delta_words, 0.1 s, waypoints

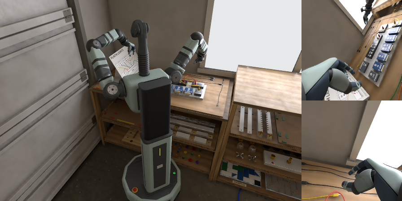R 388 776 1661, -43 86 28, 68 10 73, 12, tips 13 22 104, 13 57 105, 5 37 62, -8 34 56. L -171 617 1502, 0 100 0, -60 0 -80, 13, tips 13 -21 104, 13 -57 105, 5 -37 62, -9 -34 55. Base. Camera 996, -2 58 81, 100 3 0

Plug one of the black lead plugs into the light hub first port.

R right 0 tipnear 1 close 1t500500500i500500500m500500499r500501499 L right 16 down 1 away 5 cw 2 open 1t501502500i500500500m500500499r500500500 B500500518
